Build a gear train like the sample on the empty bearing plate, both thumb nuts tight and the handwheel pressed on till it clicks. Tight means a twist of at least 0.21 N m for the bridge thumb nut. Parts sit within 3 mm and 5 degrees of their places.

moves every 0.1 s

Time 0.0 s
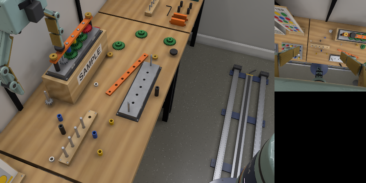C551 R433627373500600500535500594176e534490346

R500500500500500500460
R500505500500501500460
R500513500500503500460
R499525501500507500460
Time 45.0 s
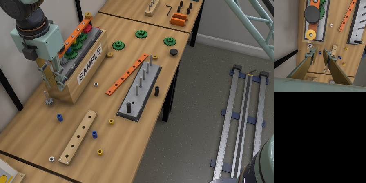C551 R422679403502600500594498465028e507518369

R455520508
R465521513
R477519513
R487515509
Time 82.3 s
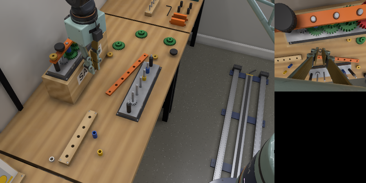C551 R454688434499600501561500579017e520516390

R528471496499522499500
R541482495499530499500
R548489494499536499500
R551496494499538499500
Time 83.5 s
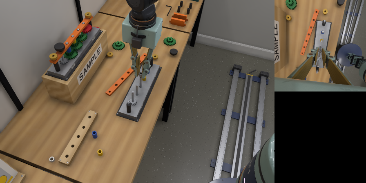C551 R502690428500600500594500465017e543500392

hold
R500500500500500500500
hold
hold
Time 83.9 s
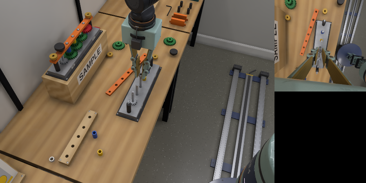C551 R502691428500600500594500465017e542501392

R500504500
R500509501
R500517501
R500523500
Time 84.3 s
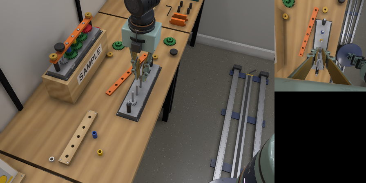C551 R502696428500600500594500465017e540503395

R500529500
R500531500
R500524500
R500515500
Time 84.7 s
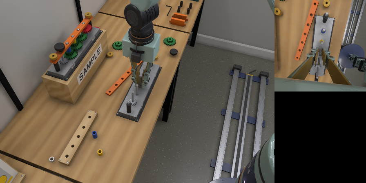C551 R502707428500600499594500465017e533512400

R501506500
R500502500
hold
hold
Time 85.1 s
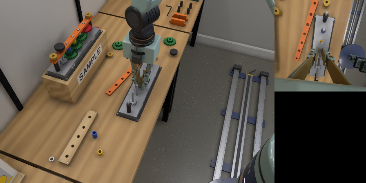C551 R502708428500600500594500465017e533513401

R500501500500500500514
R500501500500500500513
hold
hold
hold
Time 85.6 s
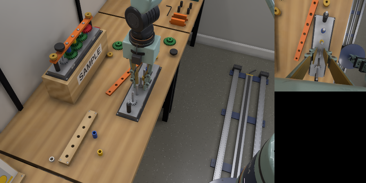C551 R502708428500600500594500465030e532513401

hold
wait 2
R500491500
R500481500
R500467500
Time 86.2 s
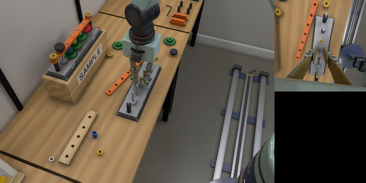C551 R502704428500600500594500465030e535510399

R500460501
R500458503
R499464509499500499522
R497475523499500499500
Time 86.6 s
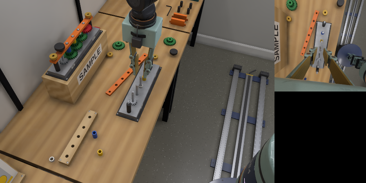C551 R502688430499600500594501465031e544499392

R495485537
R492495548
R490503552
R488510553
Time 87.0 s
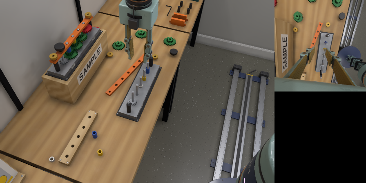C551 R500683445500600499594500465052e546503400

R485514552
R483516551
R482517549
R480519548
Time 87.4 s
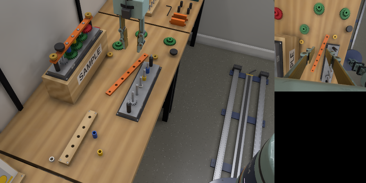C551 R492690469501600498594498465052e541515414

R478521547
R476522545
R475522543
R476521537
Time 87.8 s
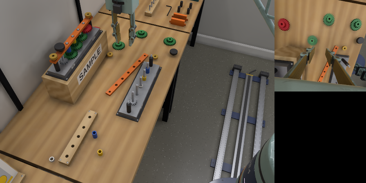C551 R482698488501600497594498465052e535531425

R479520531
R485517521
R490513513
R495507506
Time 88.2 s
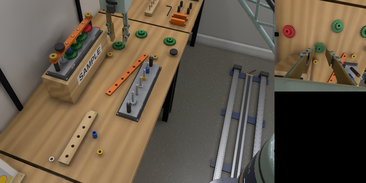C551 R476704497501600498594498465052e531542431

hold
hold
hold
R500506500
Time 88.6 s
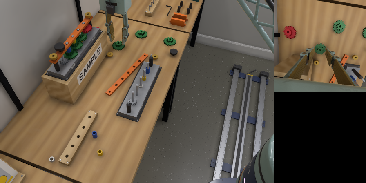C551 R475705498500600500594500465052e531542431

R500512500
R500514501
R500510501
R500504500
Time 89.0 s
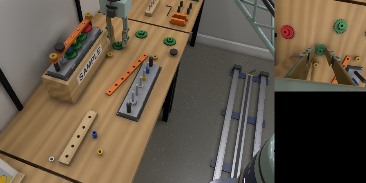C551 R475710499500600499594499465052e530545433

hold
R500500500
R500500500500500500460
R500500500500500500460
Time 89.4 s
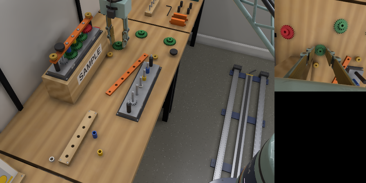C551 R475711499500600500594500465050e530545433

R500500500500500500460
R500500500500500500462
hold
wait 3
R501493500
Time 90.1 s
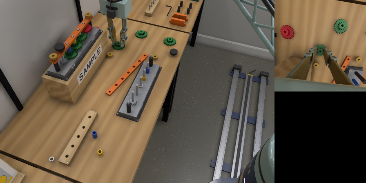C551 R475710499500600500594500465032e530545433

R503484498
R510473491500501500500
R517468483500502500500
R520467472500502500500
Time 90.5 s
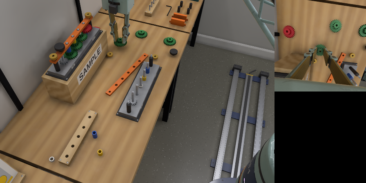C551 R479701495499600501593501464032e534535428

R520470463499502499500
R518476457498502498500
R516480454
R513483452498501498500
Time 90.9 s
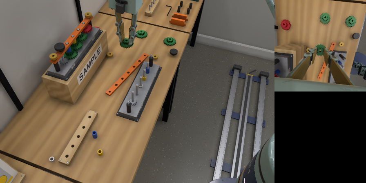C551 R487690478499600502592502461032e540518416

R512485450498501498500
R511487450498501499500
R510489450497501499500
R510491449497501499500
